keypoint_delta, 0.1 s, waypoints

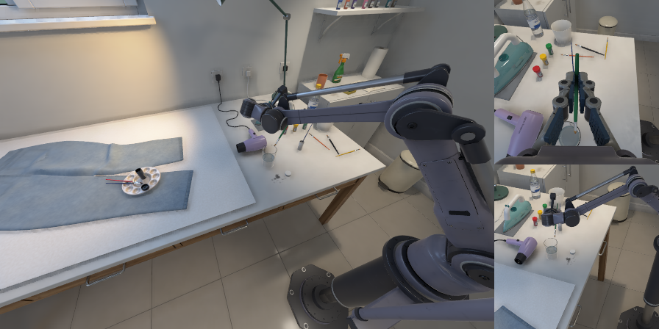R 176 370 606, 72 47 51, 55 7 -83, 4. Camera 1386, 0 73 68, 100 0 0

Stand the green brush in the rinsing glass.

R470515507501471517499468527
